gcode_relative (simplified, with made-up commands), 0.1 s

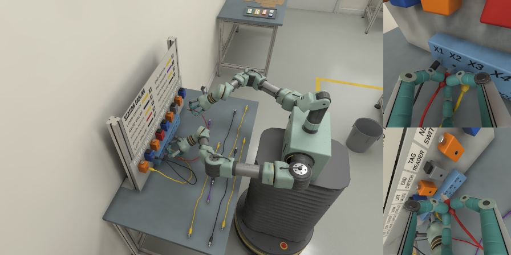R 647 -135 208, 74 10 -67, -66 -9 -74, 9, tips 0 -7 129, 15 6 133, -13 6 133. L 713 112 56, 73 46 -51, 67 -62 40, 9, tips 0 7 129, 14 -6 133, -14 -6 133. Base. Camera 265 911 1299, 23 -62 -75, -95 -31 -3

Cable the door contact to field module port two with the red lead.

T1 G91 G1 X0.0 Y0.0 Z0.0 A0.0 B0.0 C0.0 S0.0
T2 G91 G1 X1.4 Y0.5 Z0.0 A0.0 B0.0 C0.0 S0.0
